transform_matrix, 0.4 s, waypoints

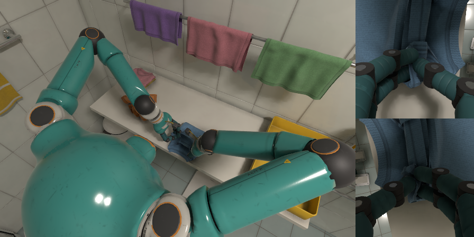R 347 -94 917, 22 38 -90, 98 -10 20, 0, tips 0 -8 144, 12 8 145, -12 10 146. L 351 9 917, 27 -35 -90, -96 -8 -26, 0, tips 0 6 144, 12 -4 145, -12 -8 146. Base. Camera -22 -296 1667, 48 37 -79, 59 -81 -2
right matrix: 0.016 0.975 0.220 0.347 0.921 -0.100 0.375 -0.094 0.388 0.197 -0.900 0.917; gripper: 0.000; thumb: 0.000 -0.008 0.144; index: 0.012 0.008 0.145; middle: -0.012 0.010 0.146
left matrix: -0.015 -0.963 0.270 0.351 -0.935 -0.082 -0.346 0.009 0.355 -0.257 -0.899 0.917; gripper: 0.000; thumb: 0.000 0.006 0.144; index: 0.012 -0.004 0.145; middle: -0.012 -0.008 0.146
base: 0.000 0.000 0.000

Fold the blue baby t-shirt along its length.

right matrix: 0.017 0.985 0.173 0.347 0.924 -0.082 0.373 -0.095 0.382 0.154 -0.911 0.916; thumb: 0.000 -0.007 0.144; index: 0.012 0.009 0.145; middle: -0.012 0.009 0.145
left matrix: -0.015 -0.975 0.224 0.351 -0.935 -0.065 -0.347 0.009 0.353 -0.214 -0.911 0.916; thumb: 0.000 0.005 0.144; index: 0.012 -0.005 0.146; middle: -0.012 -0.006 0.145
